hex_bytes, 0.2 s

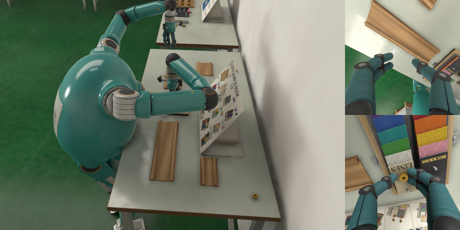R 12 904 1207, 1 100 1, 27 -1 96, 21, tips 0 -20 145, 12 18 147, -12 18 146. L -8 770 1578, 0 100 0, 44 0 -90, 40, tips 0 29 145, 12 -28 146, -12 -28 146. Base. Camera 1813, 1 64 77, 100 -1 0

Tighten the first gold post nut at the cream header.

7F7801806804806313D64800800800800800800800800800800800800800800800AF9800800800800800800800800800800800800
